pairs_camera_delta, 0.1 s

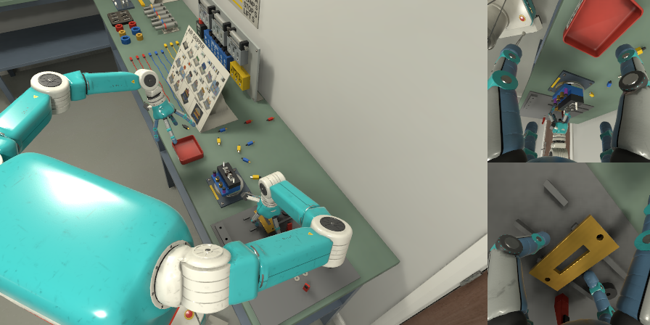R 81 203 1182, -4 63 78, 89 -33 31, 61, tips 0 -37 123, 96 0 108, 0 37 123, -96 0 109. L -255 -115 1231, 34 76 55, -15 -53 83, 126, tips 0 73 123, 73 0 123, 0 -73 123, -73 0 123. Base. Camera 1057, 3 -63 -77

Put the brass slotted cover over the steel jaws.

R: position x=+1 y=-2 z=+1 grip=-9 thumb thumb_x=+0 thumb_y=+5 thumb_z=+0 index index_x=-1 index_y=+0 index_z=+1 middle middle_x=+0 middle_y=-7 middle_z=-1 ring ring_x=+1 ring_y=+0 ring_z=+0 | L: position x=+0 y=+0 z=+0 | base forward=+0 left=+0 turn_left=+0.0
